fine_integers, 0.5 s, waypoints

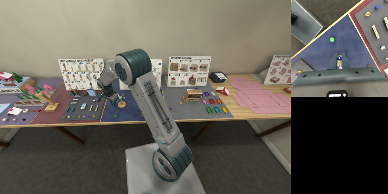R 507 285 103, 0 1 -100, 65 76 1, 13. Base. Camera 0 134 712, 65 -14 -75, -21 -98 0
50693,28454,10303,10825,29486,114,1263,0,0,0

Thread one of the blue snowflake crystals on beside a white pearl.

51239,28134,10103,10860,29460,75,1035,22,1,1
